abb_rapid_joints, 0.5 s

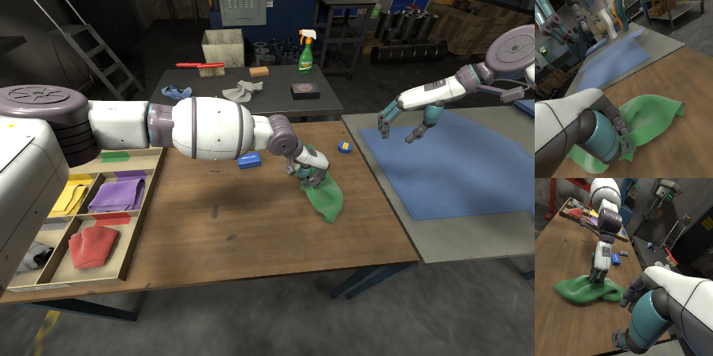R joints 95 80 -67 103 112 -65 -43, 640 -439 1034, 0 0 -100, 50 86 0, 44, tips 21 26 153, 30 90 154, 6 90 154. L joints 109 19 -105 98 79 -37 3, 628 -199 847, 0 0 -100, -18 98 0, 2, tips 22 -48 152, 29 -71 154, 6 -71 154. Torso joints 456. Base. Head -6 50. Camera 205 -8 1409, 63 -6 -77, -10 -100 0
T_ROB_R: MoveAbsJ [94.6,80.4,-66.8,102.7,111.7,-64.8,-43.2], vmax, fine, tool0;
T_ROB_R: g_MoveTo 43.8;
T_ROB_R: Set_thumb [21.3,25.8,153.0];
T_ROB_R: Set_index [30.0,90.0,154.4];
T_ROB_R: Set_middle [5.9,90.1,154.4];
T_ROB_L: MoveAbsJ [109.1,18.6,-105.2,97.8,79.1,-36.8,3.0], vmax, fine, tool0;
T_ROB_L: g_MoveTo 2.3;
T_ROB_L: Set_thumb [21.8,-48.3,151.6];
T_ROB_L: Set_index [29.4,-70.5,153.9];
T_ROB_L: Set_middle [5.7,-71.5,153.6];
Set_torso [456.5];
Set_base [0.0,0.0,0.0];
Set_head [-5.7,50.5];

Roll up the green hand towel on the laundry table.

T_ROB_R: g_MoveTo 44.3;
T_ROB_R: Set_thumb [21.5,25.7,153.0];
T_ROB_R: Set_index [30.0,90.1,154.3];
T_ROB_R: Set_middle [5.9,90.0,154.5];
T_ROB_L: MoveAbsJ [113.1,23.5,-104.3,105.5,73.0,-40.5,17.5], vmax, fine, tool0;
T_ROB_L: g_MoveTo 0.0;
T_ROB_L: Set_thumb [24.2,-70.3,142.5];
T_ROB_L: Set_index [29.0,-53.5,147.0];
T_ROB_L: Set_middle [6.2,-63.8,150.0];
